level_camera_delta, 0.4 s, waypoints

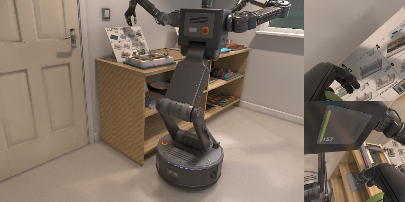R 577 95 1793, 2 99 -14, -99 0 -12, 96, tips 16 -12 123, 21 104 125, 4 106 126, -13 107 122, -28 103 103. L -156 132 2110, 23 94 -25, 68 -34 -65, 45, tips 15 -17 125, 24 -77 126, 7 -77 126, -9 -40 66, -21 -39 59. Base. Camera 1254, 1 37 93, 100 -3 0

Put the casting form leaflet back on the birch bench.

R501500500500500500500t500500500i500502499m500500500r500500500l499502499 L541508462521500523551t500529498i500472499m500471500r500500500l500500500 B500500500
